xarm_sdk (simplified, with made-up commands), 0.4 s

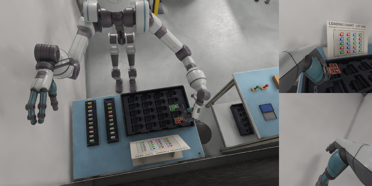R 930 -233 904, 81 0 -59, 59 -1 81, 119, tips 21 -14 152, 30 130 154, 6 130 154. L 758 523 101, 8 -60 -80, -99 -12 0, 13, tips 22 -35 153, 24 -81 154, 9 -56 79. Base. Camera 1155 101 1582, -40 3 -92, 5 100 2
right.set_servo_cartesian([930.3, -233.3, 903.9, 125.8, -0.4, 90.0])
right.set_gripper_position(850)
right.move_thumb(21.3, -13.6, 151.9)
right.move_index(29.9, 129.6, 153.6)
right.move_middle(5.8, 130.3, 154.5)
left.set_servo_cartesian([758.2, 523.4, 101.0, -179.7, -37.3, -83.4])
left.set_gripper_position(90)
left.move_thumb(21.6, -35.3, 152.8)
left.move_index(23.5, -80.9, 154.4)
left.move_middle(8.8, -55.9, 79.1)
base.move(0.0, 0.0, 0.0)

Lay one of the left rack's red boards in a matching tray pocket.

right.set_servo_cartesian([929.9, -233.7, 904.0, 125.8, -0.4, 90.0])
right.move_thumb(21.2, -13.5, 151.9)
right.move_index(30.0, 129.5, 153.6)
right.move_middle(5.7, 130.2, 154.5)
left.set_servo_cartesian([759.5, 525.3, 100.5, -179.5, -36.8, -83.4])
left.set_gripper_position(0)
left.move_thumb(23.9, -52.5, 148.5)
left.move_index(25.9, -63.3, 149.1)
left.move_middle(8.8, -55.4, 79.3)
base.move(0.0, -0.1, 0.0)
